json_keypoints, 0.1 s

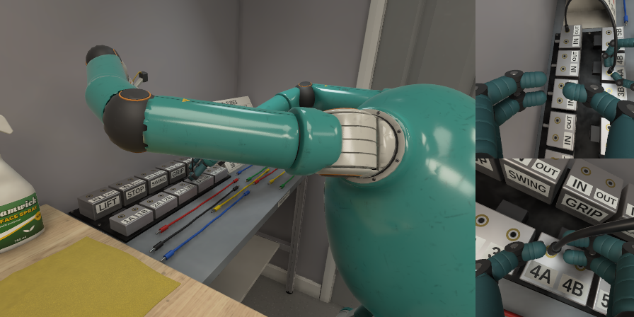R 582 159 912, 65 30 -70, 60 -77 23, 17, tips 0 -18 129, 12 16 130, -12 16 130. L 653 269 1097, 41 -59 -70, -91 -31 -27, 16, tips 0 17 130, 12 -16 131, -12 -16 131. Base. Camera -106 659 1262, 65 -69 -33, -72 -69 3
{"right": {"points": [504.2, 122.5, 995.9, 570.9, 172.9, 907.9, 592.9, 144.9, 916.1], "thumb": [0.0, -17.5, 129.3], "index": [11.5, 16.2, 130.4], "middle": [-11.5, 16.2, 130.4]}, "left": {"points": [604.3, 340.0, 1180.6, 636.6, 263.7, 1092.0, 669.3, 274.8, 1101.5], "thumb": [0.0, 16.9, 129.6], "index": [11.5, -16.2, 130.8], "middle": [-11.5, -16.0, 130.8]}, "base": [0.0, 0.0, 0.000]}

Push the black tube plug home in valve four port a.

{"right": {"points": [504.6, 123.6, 995.5, 574.4, 169.5, 908.4, 591.0, 150.6, 915.7], "thumb": [0.0, -11.5, 129.4], "index": [11.5, 11.2, 130.3], "middle": [-11.5, 11.1, 130.4]}, "left": {"points": [604.4, 339.9, 1180.3, 636.6, 263.5, 1091.7, 669.4, 274.7, 1101.2], "thumb": [0.0, 17.6, 129.9], "index": [11.5, -16.3, 130.8], "middle": [-11.5, -16.3, 130.6]}, "base": [-0.1, 0.0, 0.000]}
